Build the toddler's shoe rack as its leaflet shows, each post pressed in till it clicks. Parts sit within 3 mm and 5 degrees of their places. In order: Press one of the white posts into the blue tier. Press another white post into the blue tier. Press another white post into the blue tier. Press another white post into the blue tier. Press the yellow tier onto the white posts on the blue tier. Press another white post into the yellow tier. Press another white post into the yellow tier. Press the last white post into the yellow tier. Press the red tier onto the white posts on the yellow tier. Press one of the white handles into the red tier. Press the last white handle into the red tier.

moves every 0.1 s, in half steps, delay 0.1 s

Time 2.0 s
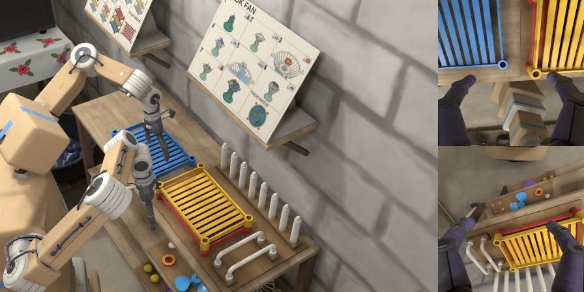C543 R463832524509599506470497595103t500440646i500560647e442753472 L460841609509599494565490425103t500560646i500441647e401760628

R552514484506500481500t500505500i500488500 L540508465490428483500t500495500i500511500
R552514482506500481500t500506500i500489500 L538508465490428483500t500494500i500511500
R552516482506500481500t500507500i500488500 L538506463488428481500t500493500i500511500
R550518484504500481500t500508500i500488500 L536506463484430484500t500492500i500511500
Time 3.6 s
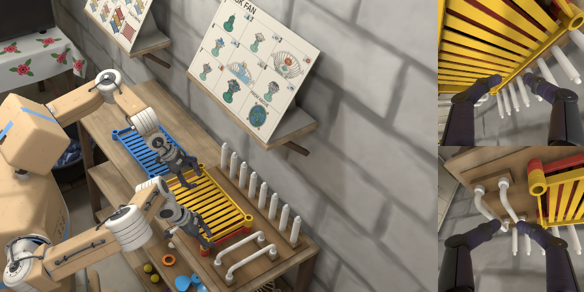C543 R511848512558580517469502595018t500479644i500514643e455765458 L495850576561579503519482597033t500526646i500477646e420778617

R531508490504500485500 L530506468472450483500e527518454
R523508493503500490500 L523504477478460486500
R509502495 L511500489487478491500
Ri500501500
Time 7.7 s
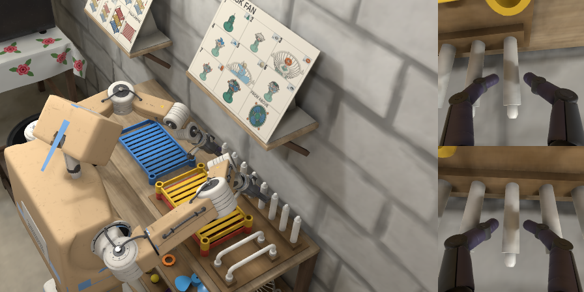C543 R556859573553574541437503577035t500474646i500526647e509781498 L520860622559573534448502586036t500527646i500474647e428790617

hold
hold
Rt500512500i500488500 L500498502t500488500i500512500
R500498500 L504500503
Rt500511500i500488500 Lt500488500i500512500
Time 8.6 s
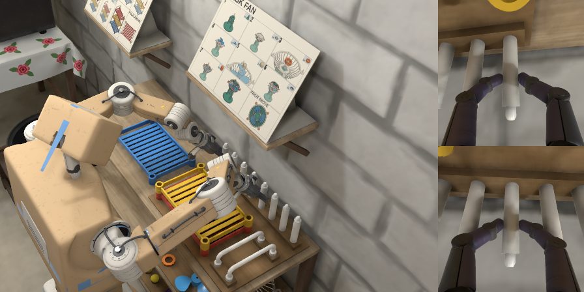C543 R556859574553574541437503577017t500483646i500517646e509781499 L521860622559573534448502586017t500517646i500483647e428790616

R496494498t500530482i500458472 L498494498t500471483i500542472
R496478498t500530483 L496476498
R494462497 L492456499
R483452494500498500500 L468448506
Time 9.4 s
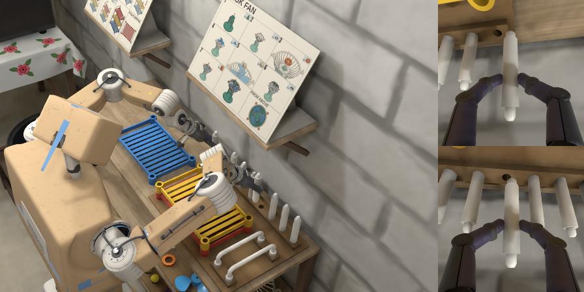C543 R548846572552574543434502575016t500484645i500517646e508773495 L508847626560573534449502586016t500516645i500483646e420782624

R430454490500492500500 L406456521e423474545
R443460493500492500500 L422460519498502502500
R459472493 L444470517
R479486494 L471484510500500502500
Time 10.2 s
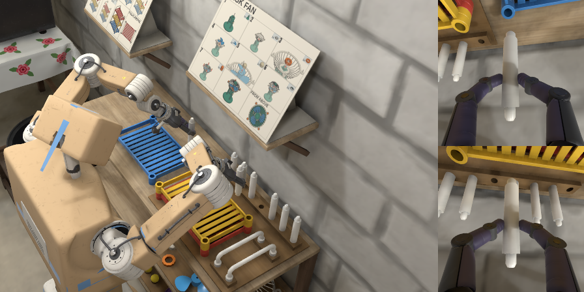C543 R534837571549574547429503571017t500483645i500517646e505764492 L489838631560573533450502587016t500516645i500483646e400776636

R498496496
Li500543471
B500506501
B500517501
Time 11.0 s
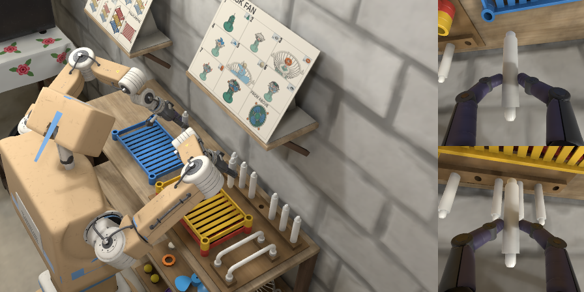C543 R525837582549574547428502570018t500483646i500517646e499764502 L480838643560573533450502586016t500516645i500483646e393776645

B500562500
B500565500
B500566500
B500564500
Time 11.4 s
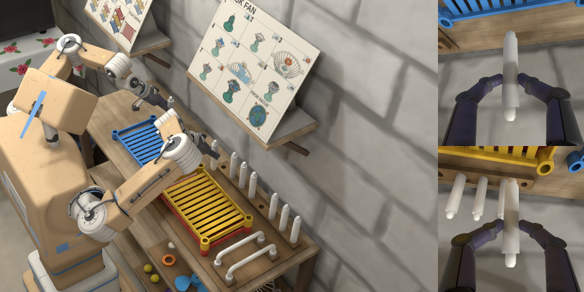C543 R510837605549574547429503570018t500483646i500517646e484764523 L465838665560573533450502586016t500516645i500483646e379776666

B500561500
B500556501
R500498496 B499546501
B499538500
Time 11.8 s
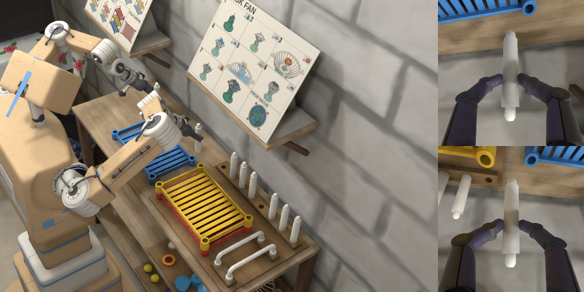C543 R495837626549574547429503570018t500483646i500517646e469764544 L450838686560573533450502586016t500516645i500483646e364776687

B500526500
B500515500
hold
L499496494
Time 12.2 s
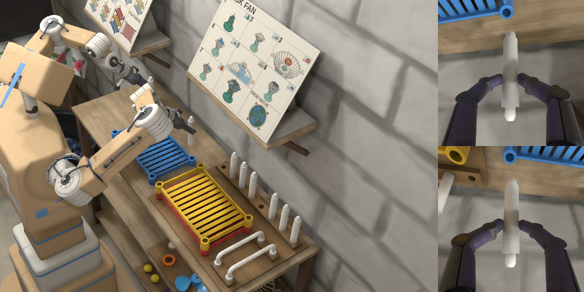C543 R490837633549574547429503570018t500483646i500517646e462764553 L445838693560573533450502586016t500516645i500483646e357776697

hold
hold
hold
hold
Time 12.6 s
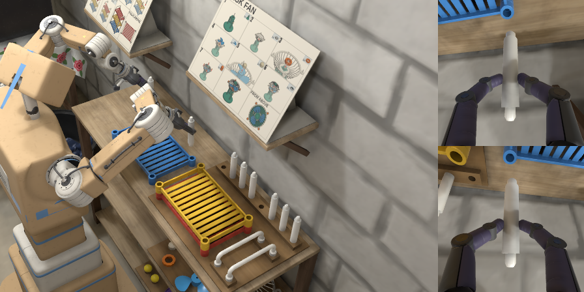C543 R490837633549574547428503570018t500483646i500517646e462764554 L445838693560573533450502586016t500516645i500483646e357776697

hold
R501526490502500500500 L503526496500500496500
R504554485504500500500 L507556495499500494500
R505564487 L503562496497500494500
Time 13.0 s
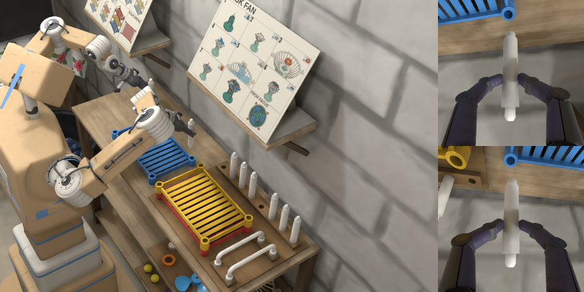C543 R491843632549573548429502570018t500483646i500517646e464767553 L446844693561572533450503586016t500516645i500483646e357780698

R501558490502500500500 L500552496
R497534492 L498528496
L498508496
hold
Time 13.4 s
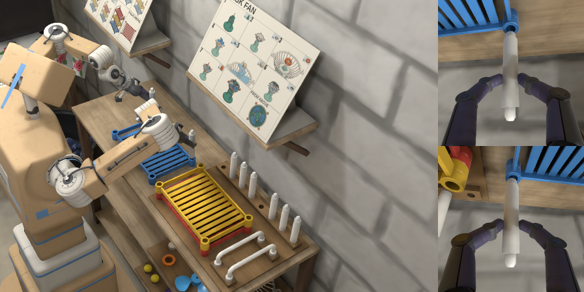C543 R491851631549572548429502570018t500483646i500517646e466772554 L446852692562571532450505586016t500516645i500483646e357785700

hold
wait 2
R498502502 L500502498
R498506504500500498500 L500506496
R500506502 L500508498
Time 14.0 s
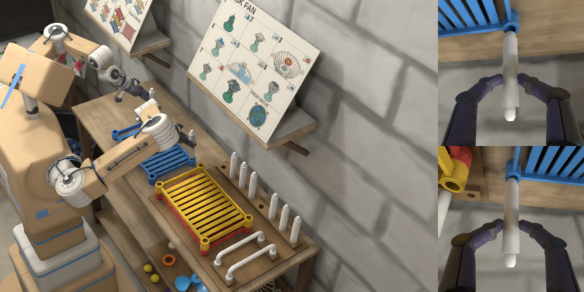C543 R491852631549572548429501570018t500483646i500517646e466773554 L446852692562571532450505586016t500516645i500483646e357785700

R500506500 L500508498
R500508500 L498510498
R500508500 L498510496
R500504500 Lt500472485i500543470
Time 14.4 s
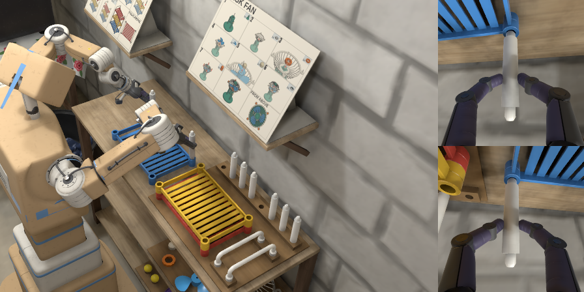C543 R491854632550572548429502570018t500483646i500517646e466774556 L446855693562571532450505586016t500516645i500483646e357787700

hold
hold
hold
hold
R500504498502500500500 L500504496
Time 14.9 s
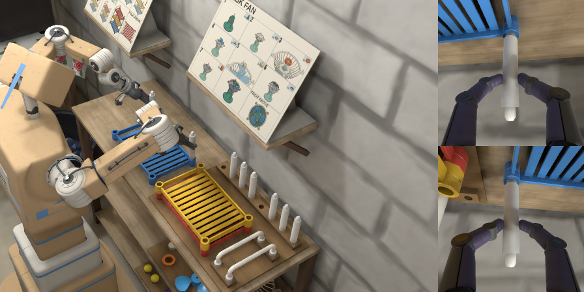C543 R491855632550572548429502570018t500483646i500517646e466775556 L446856692562571532450505586016t500516645i500483646e357788700

R500510496504500498500 L500510496
R498514496e501510506 L498514496
R498516496e499508506 L498514498
R498512496 L498510498500500500500
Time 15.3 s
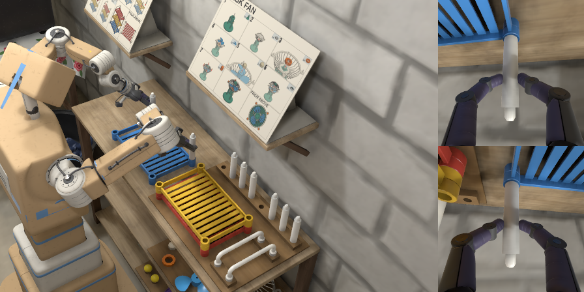C543 R491857632551571549429502570018t500483646i500517646e467776556 L446858692563571532450505586016t500516645i500483646e358789700

Rt500517492i500475487
R500504498t500521490i500471484 L500504498
R500498498t500523489i500467482 L498498498
R498492498t500526487i500463479 L498494498
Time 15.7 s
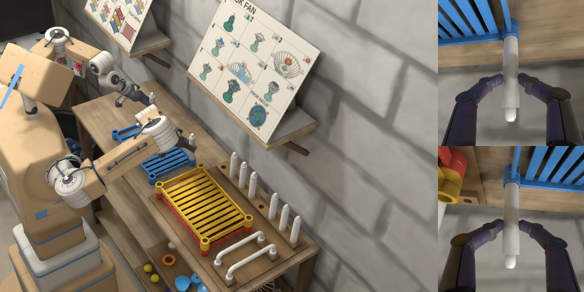C543 R491857632551571550429502570017t500483645i500517646e466776557 L446858692563571532450505586016t500516645i500483646e357789700

R498488498t500529485i500460475 L498490498
R498488498t500528485i500461476 L498488498
Rt500522490i500468483
Rt500516493i500476489
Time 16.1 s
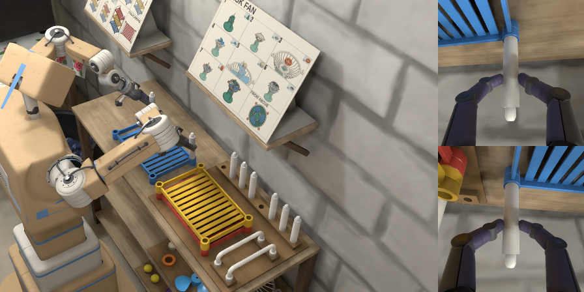C543 R491856632550571549429502570016t500483645i500517646e466775556 L446857693562571532450505586016t500516645i500483646e357789700

R498494498t500513495i500480492
R498496498t500510496i500484494 L500498496t500478490i500534480
R498502496t500504499i500494498 L498502496t500492497i500513495
R498506496t500499500i500501500 L498506496t500501500i500499500
R500504496t500498500i500503500 L500504496t500503500i500497500e504500498
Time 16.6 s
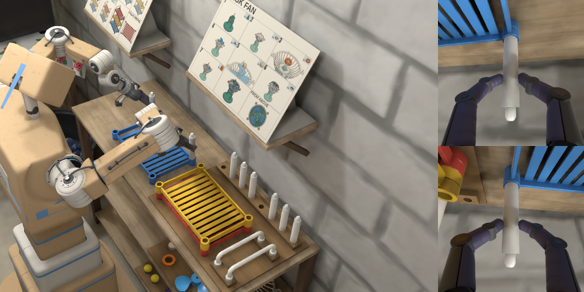C543 R491856632550571549429502570019t500482646i500518646e466775556 L446857693562571532450505586018t500517645i500483646e357789700

R500498496t500496499i500504499 Lt500505500i500496500
R498494496t500490500i500510500 L497498494t500511500i500490500
R496490497 L495490493t500510500i500491500
R486480488t500495501i500506501 L482476488t500505500i500494500
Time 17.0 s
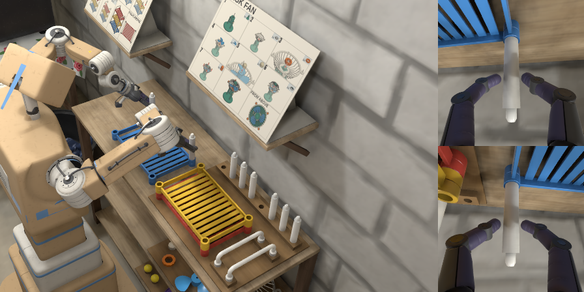C543 R491856632550571549429502570033t500474646i500524646e466776556 L446858692562571532450505586034t500526646i500476646e357788700

R477466479t500499500 L472458481
R473450477500502500500 L469434480
R475438479500506502500 L480416480
R491424489498508502500e479452494 L514416482500498504500
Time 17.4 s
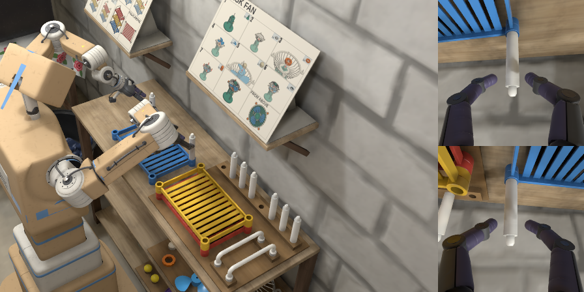C543 R486847628551571549430501571040t500472646i500528647e465768554 L440845688563571532450505586040t500529646i500472646e354781700

R512418499496512502500e475452497 L554426479
R547440504496514502500 L585454472502498504500
R574472509498514502500 L597484466
R586494510498514500500 L602498462502498502500
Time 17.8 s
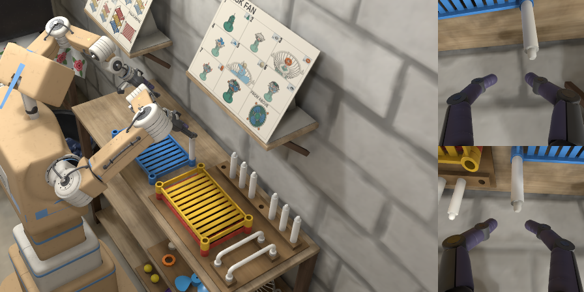C543 R492835628553573543436502576040t500472646i500528647e462762553 L453836684561572533449504586040t500528646i500472646e364774693

R580508509498512500500 L598506462e584506426
R553524504500510500500 L567524470502500500500
R522532501500508498500 L534536482502500500500
R504522500 L511528493
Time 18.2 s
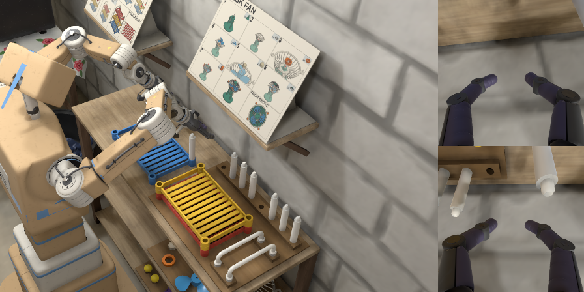C543 R507840629556574537443502582040t500472646i500528647e463768556 L471841677559573534448502585040t500528646i500472646e381777678

R498506500
hold
hold
hold
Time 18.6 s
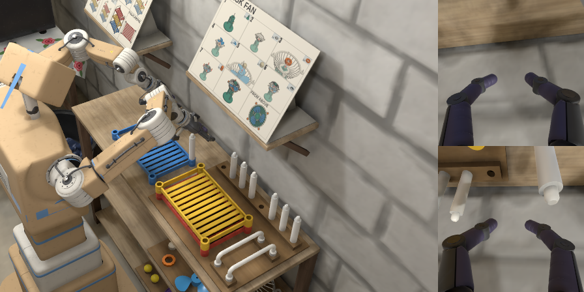C543 R507841629557574537443503582040t500472646i500528647e463769557 L472842677559573534448502585040t500528646i500472646e382778678

B500495500
B500485500
B500474500
B500464500
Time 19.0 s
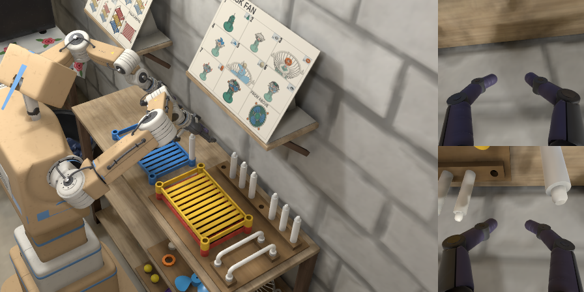C543 R509841627557574536443503582040t500472646i500528647e465769554 L474842675559573534448502586040t500528646i500472646e384778675

B500455500
B500448500
B501441500
B501436500
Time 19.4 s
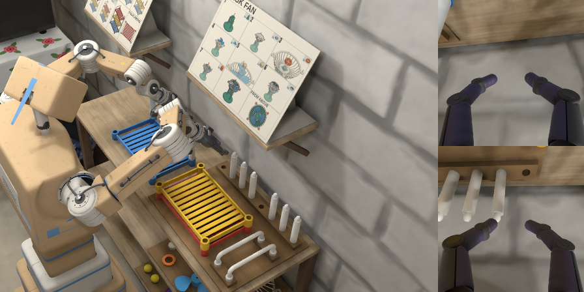C543 R521841609557574537443503582040t500472646i500528647e476769539 L486842657559573534448502586040t500528646i500472646e394778660

B500434500
B500432500
B500434500
B500436500
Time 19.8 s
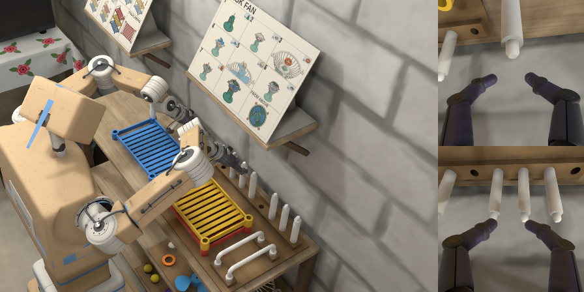C543 R538841586557574537443503582040t500472646i500528647e492769516 L503842634559573534448502585040t500528646i500472646e411778637

B500440500
B500446500
B500455500
L494498501 B500465500
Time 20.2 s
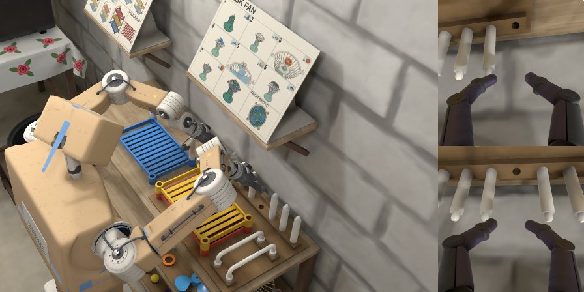C543 R552841565557574537443503582040t500472646i500528647e507769495 L517842613559573535448502585040t500528646i500472646e425778616

B500475500
B500486500
hold
hold
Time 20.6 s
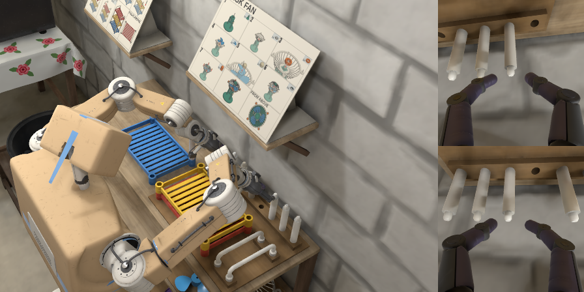C543 R557841558557574537443503582040t500472646i500528647e513769486 L522842606559573535448502585040t500528646i500472646e432778607

hold
hold
R501522494i500499500 L502524496t500498500i500502500
R505548495t500503500i500494499 L508550497t500495499i500508498
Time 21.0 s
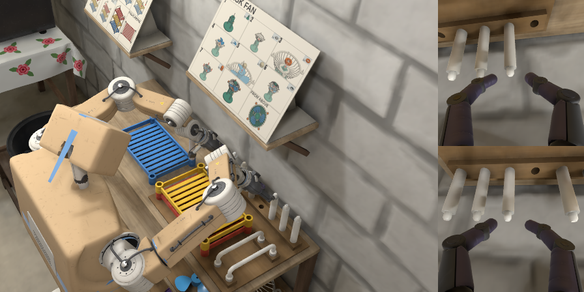C543 R557841558557573537443503582040t500472646i500528647e514769486 L522843606559573534448502585040t500528646i500472646e432778607

R516560502t500500501i500499500 L518562502t500500501i500501500
R525558507t500505499i500493498 L525560507t500492498i500511497
R527548511t500501500i500501500 L527550511t500501501i500498501
R525536511t500500499 L524534511
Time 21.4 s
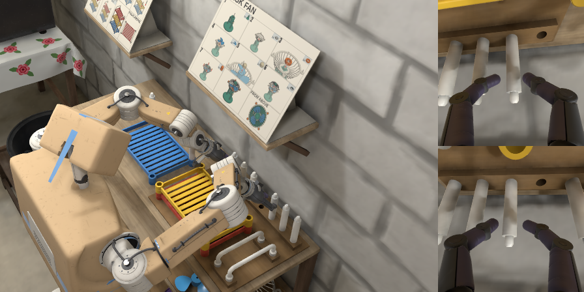C543 R561854560557574536443503582032t500475646i500524646e516777488 L527856607559573534448502585027t500523645i500479645e435786605

R515518506t500498500 L511516507t500504501
L502504502
hold
hold
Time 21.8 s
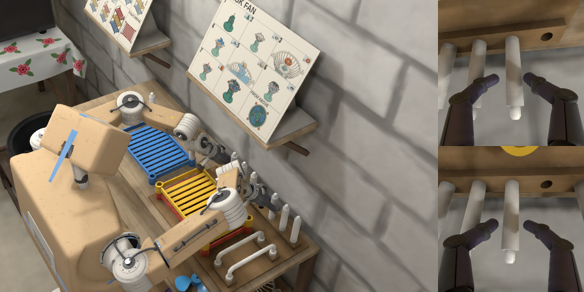C543 R565858561557574537443503582036t500474646i500526646e516782489 L529860609559573534448502585035t500526646i500475646e437790604

hold
hold
hold
R498496496
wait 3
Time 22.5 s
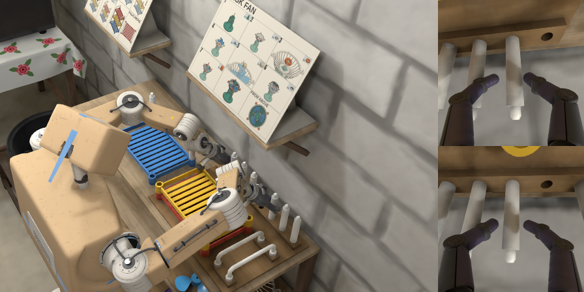C543 R565858561557574537443503582036t500473646i500526646e516781489 L529860609559573534448502585035t500526646i500475646e437790604

R498500500t500511500i500489500 L496498500t500488500i500511500
R500504500500502502500 L497500504
Rt500511500i500488500 Lt500489500i500512500
R498500498t500502499i500495498 Lt500493497i500512496
Rt500513494i500478490 Lt500481490i500529485
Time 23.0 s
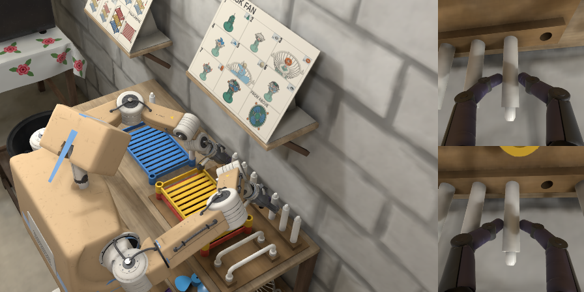C543 R565859561557574536444502583020t500482646i500519647e516782490 L529860610559573534448502585020t500518647i500481647e437790604

Rt500525486i500463478 Lt500471483i500542472
Rt500530483i500459473 Lt500471483i500542472
R498494498 L498492498t500469482i500543471
R498478498t500530483i500458473 L498472500t500470483
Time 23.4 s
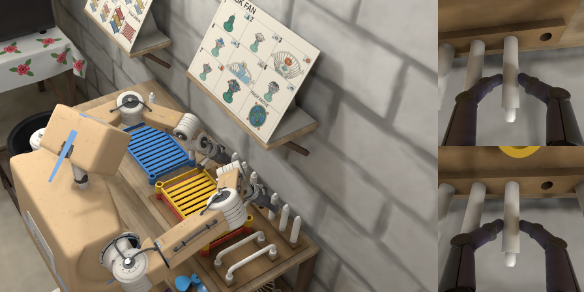C543 R565859561557574536444502583016t500483645i500517645e516782490 L529860610559573534448502585016t500516645i500483646e437790604

R498460498t500529484 L496448500i500544471
R496442497500498500500e493468495 L494422501
R490434497500494500500e493460489 L488410501
R465440494500490500500e496460482 L457422507
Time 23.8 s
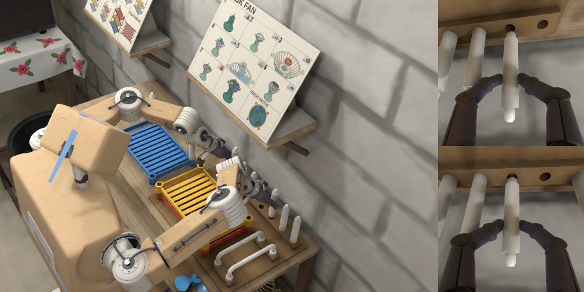C543 R565852561556574537443502582016t500484645i500517645e516778488 L529851610559573534448502586016t500516645i500483646e436785604

R440454489500488500500e498464480 L421448515500502500500e442460555
R424466491500488500500 L400474522e427474567
R417474494500488500500 L388490527
R415478494500486500500 L386498528
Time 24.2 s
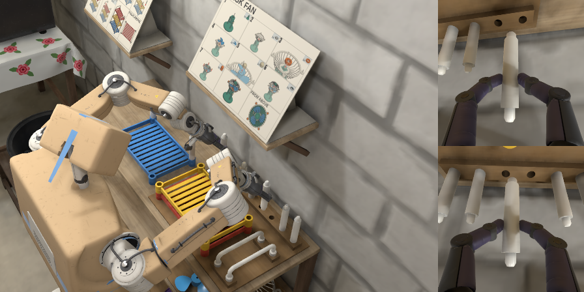C543 R554842560553574541437502577016t500484645i500517645e515769484 L516839613560572534449502586016t500516645i500483646e425776614

R419480494498488500500 L394498525
R433484494498490500500 L410496519498502502500
R449488498500492500500 L431494514
R473494497 L461496507500500502500
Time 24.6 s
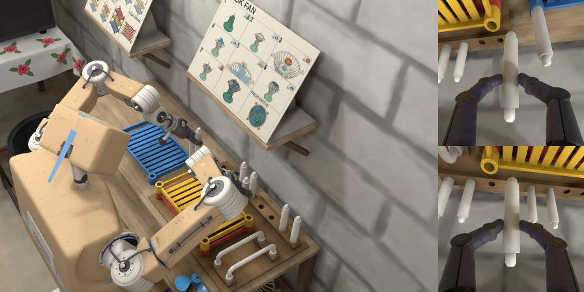C543 R538838559550574546430503571016t500484645i500517645e513764483 L493838618561572533450502586016t500516645i500483646e407775626

R492496497
hold
hold
hold
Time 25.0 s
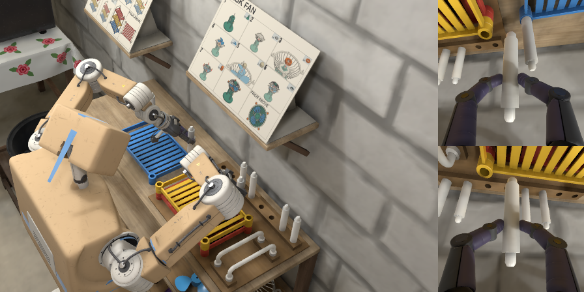C543 R534837559549574547429503570016t500484645i500517645e512763483 L489838620560573533450502586016t500516645i500483646e403775628

hold
hold
L499496494
hold
L500496496
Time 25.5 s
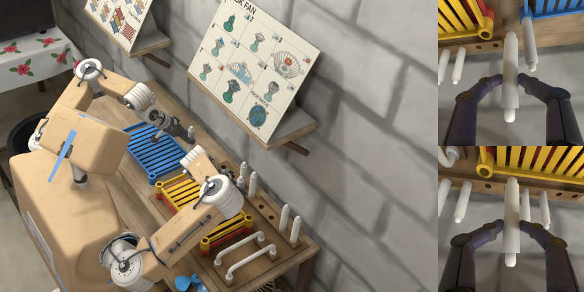C543 R534837559549574547429503570016t500484645i500517645e512763483 L489838619560573533450502586016t500516645i500483646e403775628

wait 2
B499501500
B497507500
B493515500
R494496501500500500500 B490523499
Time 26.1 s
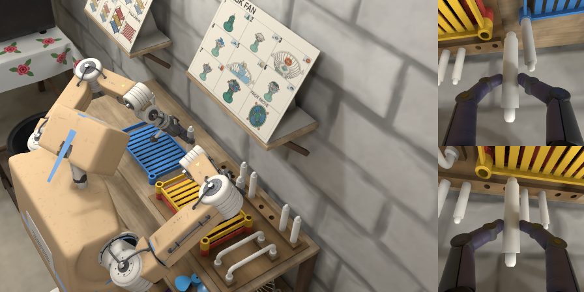C543 R533838560549574547429502570016t500484645i500517645e511763484 L487838620560573533450502586016t500516645i500483646e402775628

B487531499
B483538500
B481543500
B479548500
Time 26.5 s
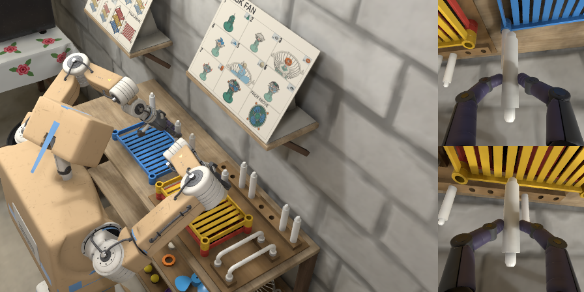C543 R517837570549574547429502570016t500484645i500517645e494763494 L471838630560573533450502586016t500516645i500483646e386775638

B477552500
B475555499
B475557499
B475557500
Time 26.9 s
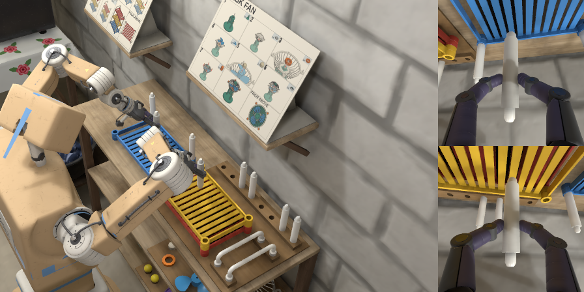C543 R498837581549574547429502570016t500484645i500517645e478763503 L452838641560573533450502587016t500516645i500483646e370775648

B475556500
B476555499
B478551499
B479548500
